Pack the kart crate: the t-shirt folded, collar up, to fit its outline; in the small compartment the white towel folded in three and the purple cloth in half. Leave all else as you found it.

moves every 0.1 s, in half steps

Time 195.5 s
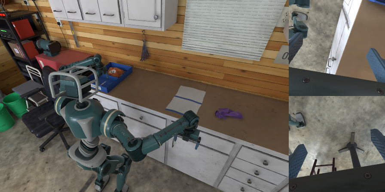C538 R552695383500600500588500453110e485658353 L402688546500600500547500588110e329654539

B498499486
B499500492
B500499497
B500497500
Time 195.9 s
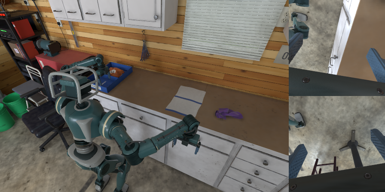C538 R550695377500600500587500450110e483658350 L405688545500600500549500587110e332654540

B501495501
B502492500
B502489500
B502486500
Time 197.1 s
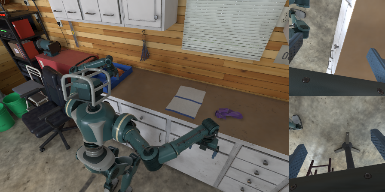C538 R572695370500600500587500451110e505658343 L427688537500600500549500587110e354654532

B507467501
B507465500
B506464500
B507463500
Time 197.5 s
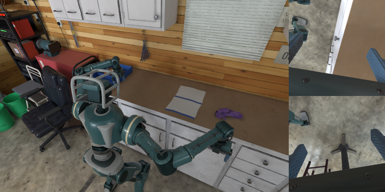C538 R587695365500600500587500451110e520658338 L441688533500600500549500587110e368654527

B507462500
B507461500
B507461500
B508460500
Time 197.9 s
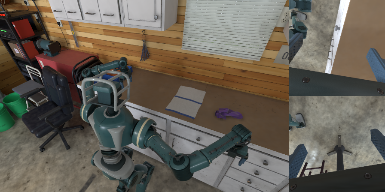C538 R603695360500600500587500451110e536658332 L457688527500600500549500587110e385654521

B508460500
B508460501
B507461501
B507460500
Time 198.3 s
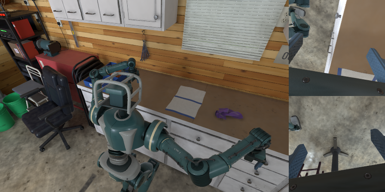C538 R620695354500600500587500451110e553658327 L474688521500600500549500587110e401654516

B507461500
B507462500
B507463500
B507464500
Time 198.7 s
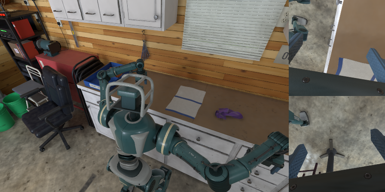C538 R636695349500600500587500451110e569658321 L490688516500600500549500587110e417654510

B507465501
B506467501
B506469500
B505471500
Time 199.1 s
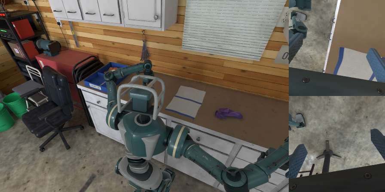C538 R650695344500600500587500451110e583658317 L504688511500600500549500587110e431654505

B505472500
B505474500
B505476500
B504479500
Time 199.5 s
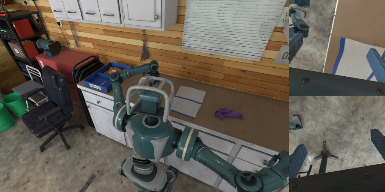C538 R661695341500600500587500451110e594658313 L515688507500600500549500587110e442654502

B503482500
B503484500
B503486500
B502489500
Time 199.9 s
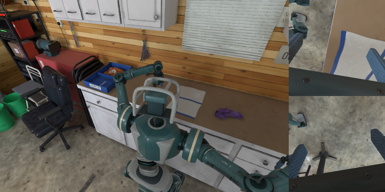C538 R668695338500600500587500451110e601658311 L522688505500600500549500587110e449654499

B501492500
B501495500
hold
hold
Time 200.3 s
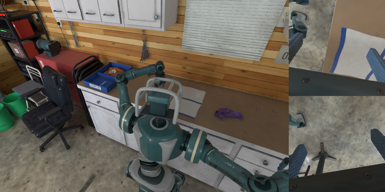C538 R671695337500600500587500451110e603658310 L524688504500600500549500587110e451654499

hold
hold
hold
R496500539500488500496 L504506502500500500496
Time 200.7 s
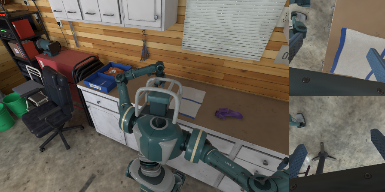C538 R670695338500600500587500451110e603658310 L524688504500600500549500587110e451654499

R492500579500478500491e520492516 L506512501500500500491
R490500598500474500500e528490521 L510516503
R490500596500472500496e532496523 L510514501500498500496
R489500594502472500500 L508512499
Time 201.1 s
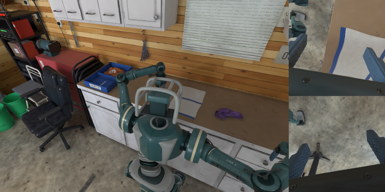C538 R668695356500600499595500468097e609657314 L526691505500600500548500588097e453655499

R489500594502474500496e539498532 L508514501500498500495
R489500594500474500500e542500536 L508516503
R491502593500472500495e544498542 L508514503500500500496
R491502593502472500500e543498544 L510512503500500500500
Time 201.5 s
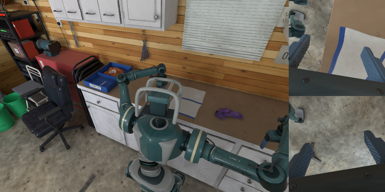C538 R666695377500600499599500488088e618656322 L528694505500600500547500588088e454656500

R487500592502474500496e535486547 L510514501500500500496
R475504587502474500500e529486543 L508516501
R462508582500474500497e528494539 L508518501500500500497
R458510579502474500500e526498538 L510520501
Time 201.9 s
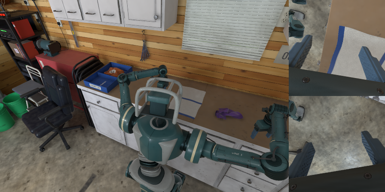C538 R661696396500600499600500508081e625654332 L530697505500600500547500588081e455657501

R456512579502474500496e522492540 L510520501500500500496
R456512579502474500500e519482546 L510518501
R456510579500474500496e513468553 L508518503500498500496
R456510581500474500500e508462557 L508520503
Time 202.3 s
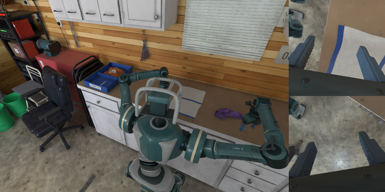C538 R652699413500600499596500528073e629650342 L532701506499600500547500588073e457658502

R456510581502474500497e502460562 L510520501500500498497
R456510581502474500500 L510518501
R456508581502474500496 L508518501500500500496
R458510581502474500500 L510518501
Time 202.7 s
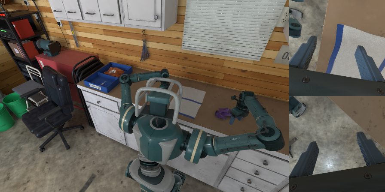C538 R642702431500600499589500546066e629642357 L534706506500600500547500588066e458660502

R456512579502476500496 L510520501500500500496
R447516572502476500500 L510520501
R436522565502478500495 L510520501500500500495
R434528559502478500500e504502560 L510520501
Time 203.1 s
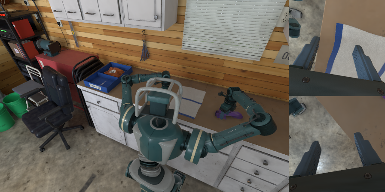C538 R630706446500600500579500561057e628637372 L536710506500600500547500588057e461662503

R434528559500478500496e516522561 L512520501500500500496
R434528559500478500500e515530565 L512522501
R434528559500480500495e505524568 L510522501500500500495
R434528559502480500500e495516571 L510520501
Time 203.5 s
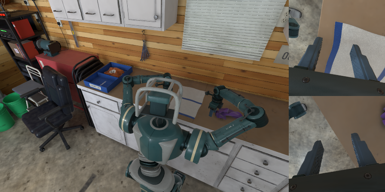C538 R616712459500600499568500573048e630642387 L538715506500600500547500588048e463664504

R434528559502478500496e493520573 L512520501500500500496
R434528559500478500500e490526575 L512522501
R434528559500478500496e502558576 L510522501500500500496
R443524548502482502500e519594566 L510518501
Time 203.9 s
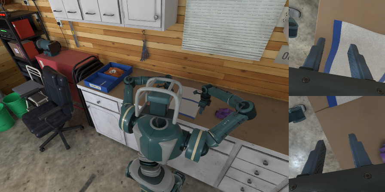C538 R601718472501600499555500584040e629649404 L541719506500600500547500588040e465665504

R469514527502490502500e520580538 L510516501
L508512499
R498500500
hold
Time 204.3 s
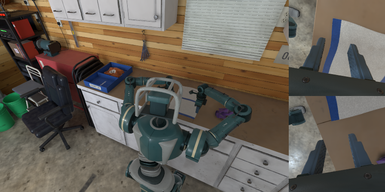C538 R596720475500600500551500586040e632659408 L542722506500600500547500588040e467666505

hold
hold
L500500500
R504498500
R510494497500502498500
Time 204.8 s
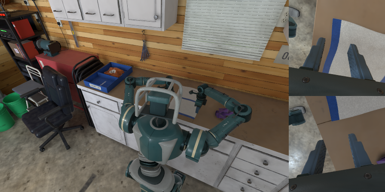C538 R597720475500600500551500586040e632659408 L542722506500600500547500588040e467666505

R518492494502504496500
R523488494501504494500e501484486
R529484493501504492500e498478484
R535480490501504492500e500478480
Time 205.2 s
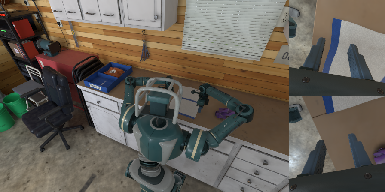C538 R602717474504600501554497584040e632656405 L542722506500600500547500588040e467666505

R543478486501506490500e503478474
R548474481503508490500e503474468
R552472479503508488500e500472464
R554468476503508488500e500472460
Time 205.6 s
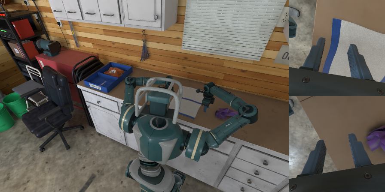C538 R612712470512599503557491581040e632651399 L542722506500600500547500588040e467666505

R559464472503510488500e500472456
R563460465503512488500e499472450
R562458459505514487500e499474446
R564458455505514489500e498474440
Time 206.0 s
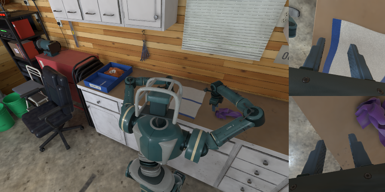C538 R625703463521598504563483576040e632645388 L542722506500600500547500588040e467666505

R563458449505514489500e496476438
R563458445505516489500e494482436
R560460440505516491500e493486432
R558462436506516495500e493490430
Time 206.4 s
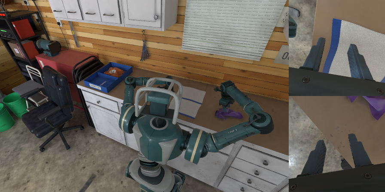C538 R639694451529596505570475567040e631641373 L542722506500600500547500588040e467666505

R553466432506516495500e493496428
R549472431506516497500e493504428
R545478429506516499500e493510428
R541486427506516501500e493516430
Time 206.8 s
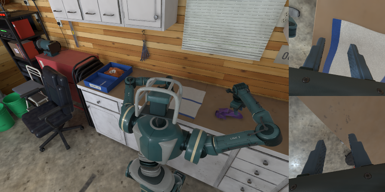C538 R650688436531595507577471557040e630642357 L542722506500600500547500588040e467666505

R535496428507516505500e493524432
R529504433507516507500e494528436
R524512435507516509500e496536440
R518520440507514511500e499542446
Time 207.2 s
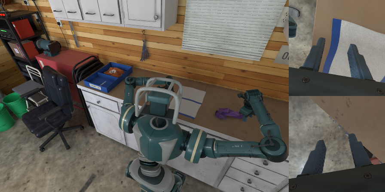C538 R656688421526596509585472545040e629649343 L542722506500600500547500588040e467666505

R513530448508512515500e499546452
R508536457506510518500e502548464
R501538466506508518500e505554469
R494542477506506518500
